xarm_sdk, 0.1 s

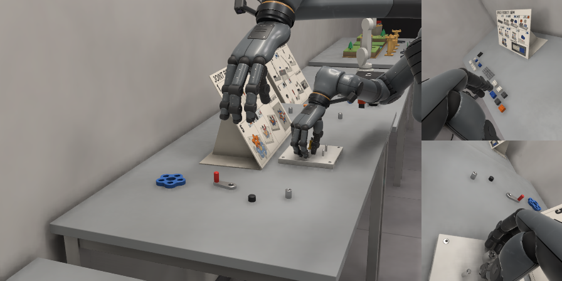R 404 54 855, -2 4 -100, 47 88 3, 24, tips 17 27 123, 25 67 125, 6 68 125, -13 42 62. L 349 698 1154, 0 0 -100, -15 -99 0, 96, tips 17 13 122, 29 -106 123, 6 -107 125, -18 -107 121. Camera 48 1517 1373, 39 -87 -31, -91 -40 -3
right.set_servo_cartesian([403.6, 54.0, 854.7, 178.4, -2.1, 152.0])
right.set_gripper_position(214)
right.move_thumb(16.5, 26.9, 123.4)
right.move_index(25.4, 67.3, 124.6)
right.move_middle(5.6, 67.9, 124.7)
right.move_ring(-13.3, 41.6, 61.9)
left.set_servo_cartesian([348.7, 698.5, 1153.6, -179.9, -0.1, -8.4])
left.set_gripper_position(850)
left.move_thumb(16.9, 12.7, 122.0)
left.move_index(29.1, -106.0, 123.5)
left.move_middle(5.6, -106.9, 124.6)
left.move_ring(-18.0, -107.0, 121.0)

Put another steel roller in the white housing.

right.set_servo_cartesian([403.7, 54.1, 861.6, 178.4, -2.1, 152.1])
right.set_gripper_position(219)
right.move_thumb(16.6, 27.1, 123.4)
right.move_index(25.8, 67.4, 124.6)
right.move_middle(5.6, 68.4, 124.8)
right.move_ring(-13.4, 40.8, 65.3)
left.set_servo_cartesian([348.8, 698.5, 1153.6, -179.9, -0.1, -8.4])
